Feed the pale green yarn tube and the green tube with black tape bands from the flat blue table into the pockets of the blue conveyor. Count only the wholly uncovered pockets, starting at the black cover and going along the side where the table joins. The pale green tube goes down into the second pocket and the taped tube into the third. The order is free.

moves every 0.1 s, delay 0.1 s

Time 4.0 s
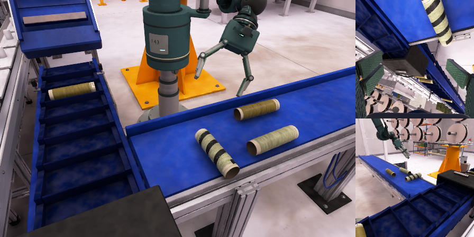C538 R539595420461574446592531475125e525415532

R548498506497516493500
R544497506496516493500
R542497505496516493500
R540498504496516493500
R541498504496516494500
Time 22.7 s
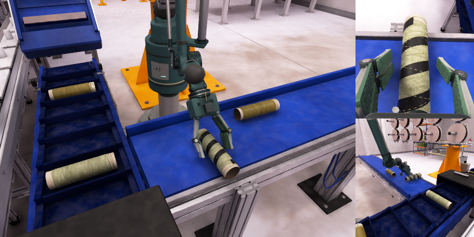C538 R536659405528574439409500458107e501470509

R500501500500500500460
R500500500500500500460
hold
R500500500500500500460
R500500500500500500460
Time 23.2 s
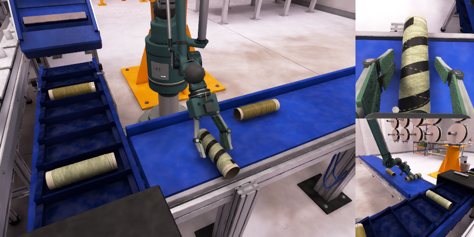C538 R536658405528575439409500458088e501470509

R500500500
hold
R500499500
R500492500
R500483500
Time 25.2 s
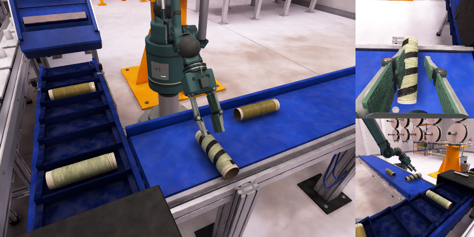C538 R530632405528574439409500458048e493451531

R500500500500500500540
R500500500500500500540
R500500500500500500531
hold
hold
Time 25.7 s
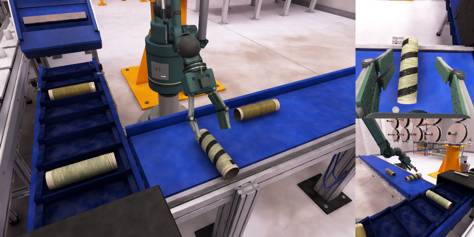C538 R530632405528574439409500458106e493451531

hold
R503505501
R510515503500501500500
R514526502500502500500
R512535500
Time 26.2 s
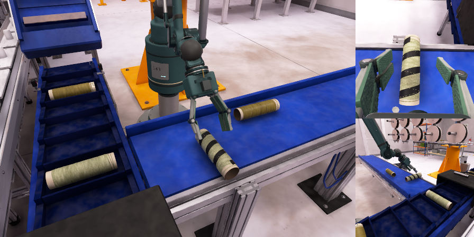C538 R533638406527574438408500460106e496455526

R508537498
R504531498
R502524498
R501519498
R501515498
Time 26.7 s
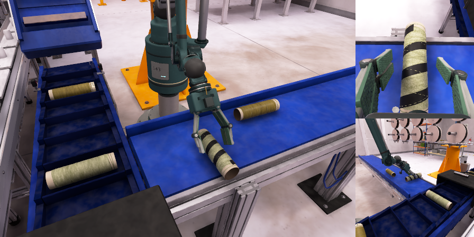C538 R536655405527574438408500460106e501467512

R500512499
R500509499
R500504500
hold
R500500500
R500500500501500500460
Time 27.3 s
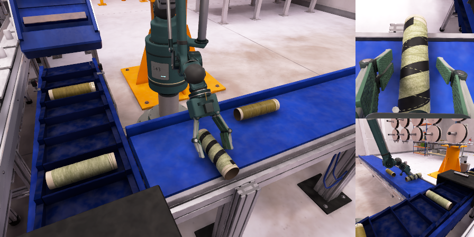C538 R536658404527574439408500460106e502470509

R500500500500500500460
R500500500500500500460
hold
R500500500500500500460
R500500500500500500467
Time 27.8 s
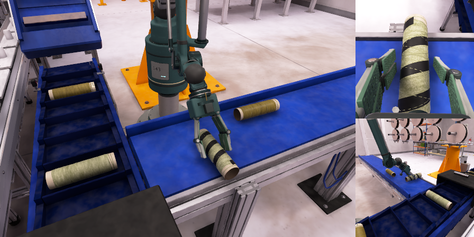C538 R536658404527575439408500460071e502470509

hold
hold
hold
hold
R500496500
R500488500
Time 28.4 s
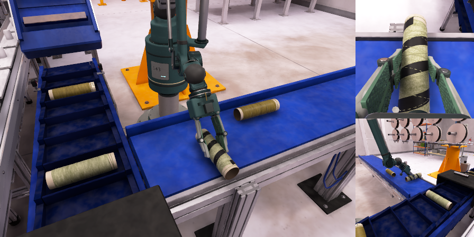C538 R536658404527575439408500460060e501469509

R500480500
R500473500
R499466500
R495460501
R490462501
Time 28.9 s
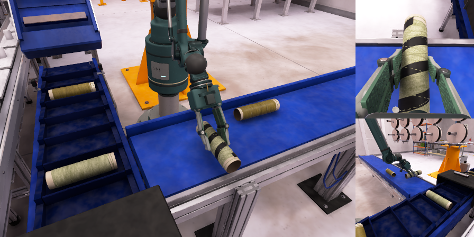C538 R535644404526576440408500460060e498457523

R484469501
R485480500
R492491500
hold
hold
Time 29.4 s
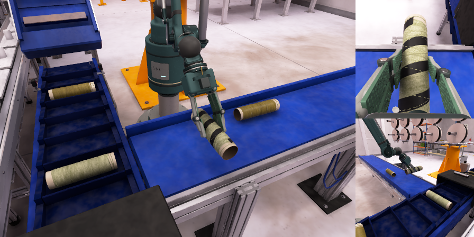C538 R529632405527575439408500460060e493451531

hold
R484497501500504500500
R467495503500508500500
R455494504500511500500
R449494504500515500500
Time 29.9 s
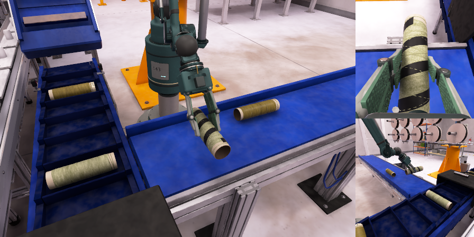C538 R522631405524575438406501465060e491450533

R446493504501518500500
R448494504501520501500
R451495504501521501500
R453495504500521501500
R455496503500520501500
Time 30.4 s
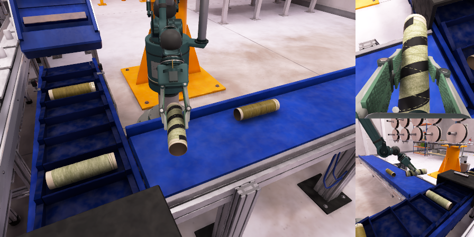C538 R492628407502575434400503500060e483446539

R457496503500520501500
R458496504500520501500
R458496504500520501500
R458496504500520501500
R459497503501521501500
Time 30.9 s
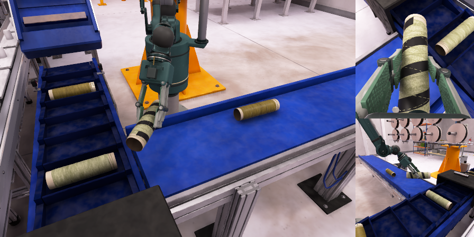C538 R471626409482576437405504532060e481445541

R458497503500521501500
R457498504500520501500
R456498505500520500500
R455499504500520500500
R452499504500520501500
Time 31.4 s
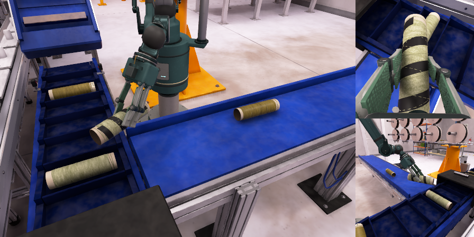C538 R447625411462577448423506564060e477446539

R449501504500520501500
R447504504500519501500
R445507505500518501500
R447514505500514501500
R451523504500510501500
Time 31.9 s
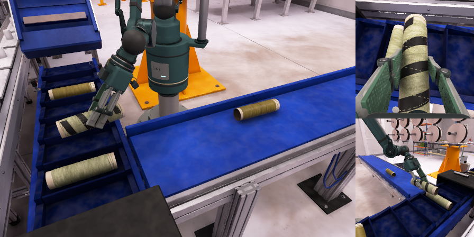C538 R419626413448577464450507586060e469450533

R463534503
R476543502
R489542501501501501500
R497536500
R501527500
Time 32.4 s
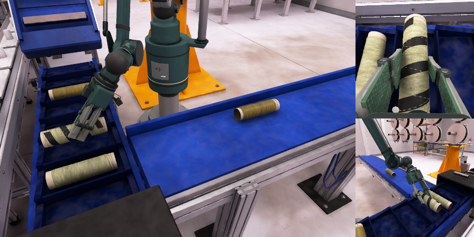C538 R402647414444576467457507590060e459465513

R501520500
R501514500
R500512500
R500510500
R500509500
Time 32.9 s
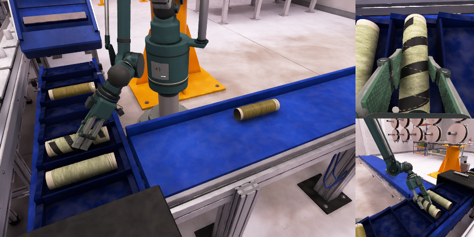C538 R402657414444577469458506591060e458470508

hold
R500502500
hold
hold
R500500500500500500522
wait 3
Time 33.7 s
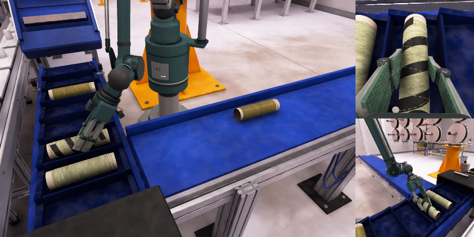C538 R402659414444577469458506591060e458472506

hold
hold
R501498500
R503490502
R506481504
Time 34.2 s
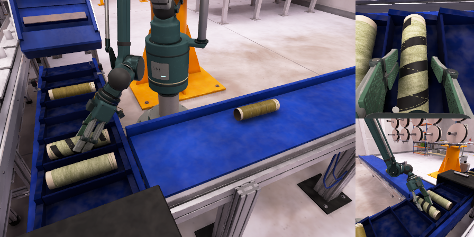C538 R402658414444577469458506591082e458470507

R509472507
R512466508500500500540
R514459510500500500540
R516453510499500501540
R517450511499500501540
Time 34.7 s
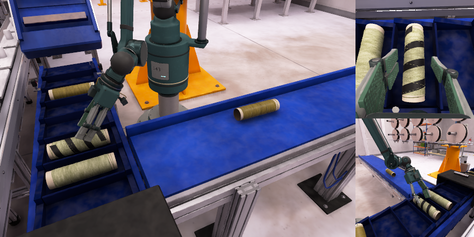C538 R407642418445578470458506591082e463459520

R516452510499500501540
R513459509499499501540
R510468507499499501540
R505482504499500501540
R502495501500500501540
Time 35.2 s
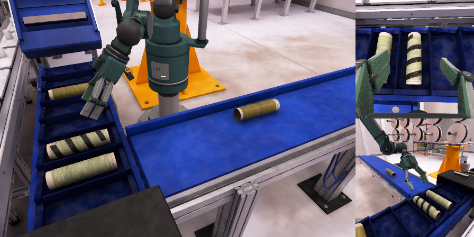C538 R415619423445578469458506591122e470444544

R500501499500500501540
R500500500499500501526
hold
hold
hold
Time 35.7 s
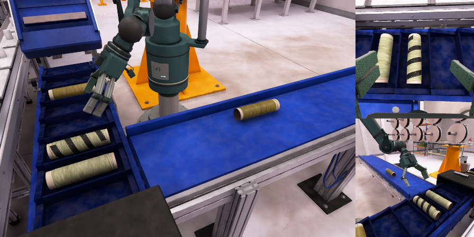C538 R416617423444577469458506591164e470444545

hold
hold
hold
hold
hold
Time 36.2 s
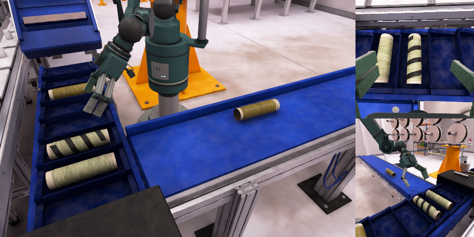C538 R416617423444577469458506591164e470444545

hold
hold
hold
hold
hold
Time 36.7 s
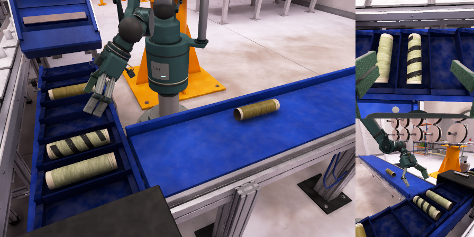C538 R416617423444577469458506591164e470444545

done
